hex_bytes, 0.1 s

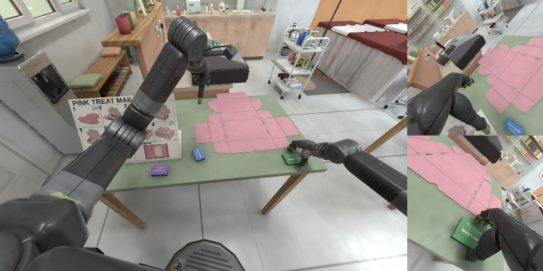R 423 593 408, 0 100 3, -11 -3 99, 78, tips 15 3 125, 21 94 126, 4 96 125, -12 98 122, -28 97 105. L -3 302 502, 0 100 0, -20 0 -98, 96, tips 15 12 123, 21 -106 124, 4 -106 125, -13 -107 122, -28 -104 102. Base. Head 12 46. Camera 610, 0 73 68, 100 1 0

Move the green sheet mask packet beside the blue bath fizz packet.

8008008008008008002BC7FF8528078017B17FF8007B68018007C38007F5753829800800800800800800000800800800800800800800800800800800800800800800800800800800800
